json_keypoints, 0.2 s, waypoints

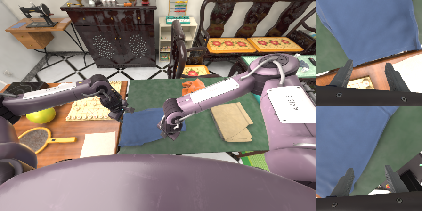R 322 -33 914, 15 6 -99, -60 -79 -14, 58. L 411 227 930, 10 -1 -100, -93 34 -9, 60. Base. Head 2 58. Camera 125 5 1519, 53 2 -85, 4 -100 0
{"right": {"points": [304.0, -40.2, 1032.9, 345.5, -2.4, 919.8, 298.9, -64.3, 909.1]}, "left": {"points": [399.1, 227.3, 1049.7, 373.1, 240.4, 926.5, 448.3, 212.9, 933.9]}, "base": [0.0, 0.0, 0.000], "head": [0.037, 1.004]}

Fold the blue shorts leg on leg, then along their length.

{"right": {"points": [305.4, -24.0, 1027.0, 342.7, 16.4, 912.9, 299.3, -51.6, 903.5]}, "left": {"points": [415.8, 212.7, 1043.2, 392.3, 229.3, 920.6, 459.5, 193.3, 926.6]}, "base": [-0.1, 0.0, 0.000], "head": [0.038, 1.004]}
